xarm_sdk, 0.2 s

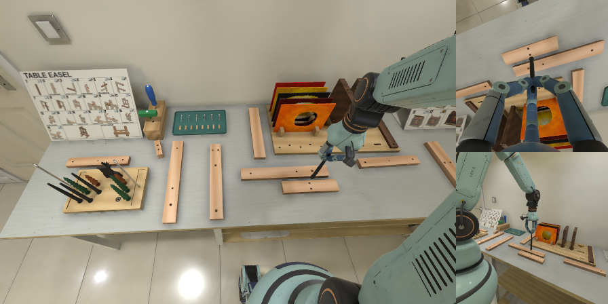R 379 -88 217, 0 -1 -100, 67 74 0, 1, tips 0 -6 145, 8 4 146, -9 5 146. Base. Camera 41 213 742, 54 3 -84, 5 -100 0
arm.set_servo_cartesian([379.1, -87.9, 217.2, -179.8, 0.5, 138.0])
arm.set_gripper_position(5)
arm.move_thumb(0.0, -6.4, 145.4)
arm.move_index(7.5, 3.9, 145.8)
arm.move_middle(-9.1, 5.1, 145.8)
base.move(0.0, 0.0, 0.0)

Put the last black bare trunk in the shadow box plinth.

arm.set_servo_cartesian([359.7, -37.7, 217.2, -180.2, 0.1, 139.0])
arm.set_gripper_position(28)
arm.move_thumb(0.0, 6.5, 138.4)
arm.move_index(-12.5, -5.1, 132.8)
arm.move_middle(10.1, -5.3, 132.8)
base.move(0.0, 0.1, 0.0)
